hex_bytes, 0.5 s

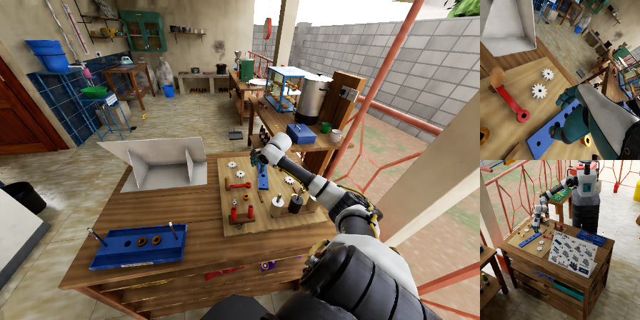R 105 520 605, 2 100 0, -44 1 90, 44, tips 14 17 124, 24 76 125, 6 77 126, -10 40 66, -21 39 59. Base. Head -40 36. Camera 1432, 2 62 79, 100 -3 0

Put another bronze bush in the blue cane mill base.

2B78A394E7F081B83088E800800800800800800800800800800800800800800800800800800800800
